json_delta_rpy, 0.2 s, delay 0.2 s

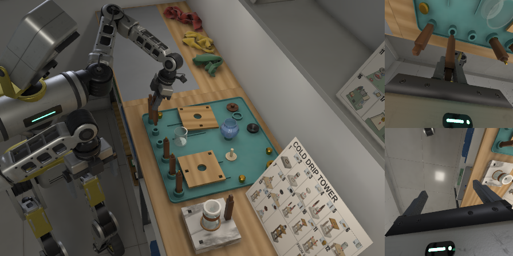R 403 4 361, 0 0 -100, 0 100 0, 110. L 54 441 168, -14 -34 -93, 93 -37 -1, 19. Base. Camera 1059 -234 1205, -54 48 -69, 63 77 4

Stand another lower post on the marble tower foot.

{"left": {"grip": 0.00}}
